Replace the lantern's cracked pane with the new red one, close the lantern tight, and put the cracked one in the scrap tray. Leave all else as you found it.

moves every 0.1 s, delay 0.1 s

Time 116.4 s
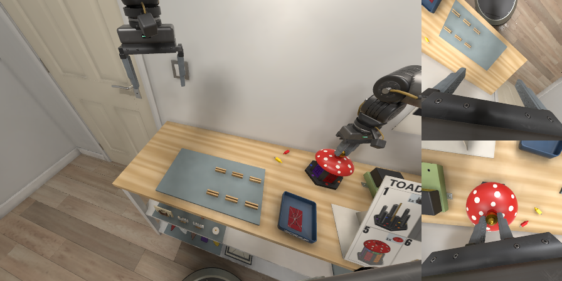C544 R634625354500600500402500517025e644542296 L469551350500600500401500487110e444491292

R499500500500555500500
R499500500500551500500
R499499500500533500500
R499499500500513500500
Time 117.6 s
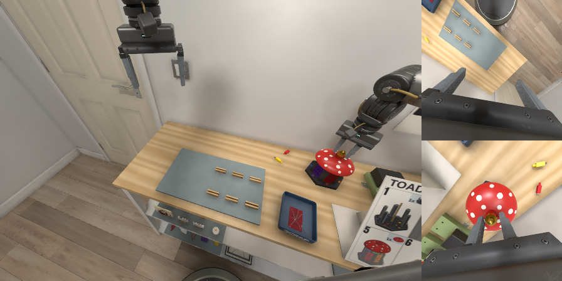C544 R633624354500600500435500576033e644544296 L469551350500600500401500487110e444490292

R500500500500455500500
R499500500500444500500
R500500500500442500500
R500500500500441500500e499495500
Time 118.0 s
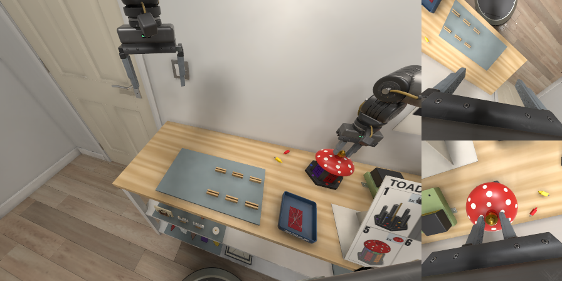C544 R634625354500600500401500513033e644542296 L469551350500600500401500487110e444491292

R500500500500441500500
R499499500500442500500
R500499500500441500500e498493500
R500499500500442500500
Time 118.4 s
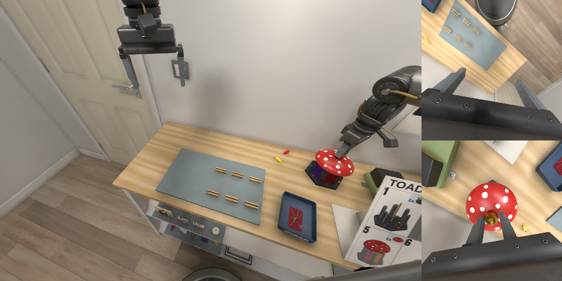C544 R634625354500600500417500444033e643540296 L469551350500600500401500487110e444491292

R500500500500441500500
R500500500500442500500e498494501
R500500500500441500500
R500499500500441500500e501499498
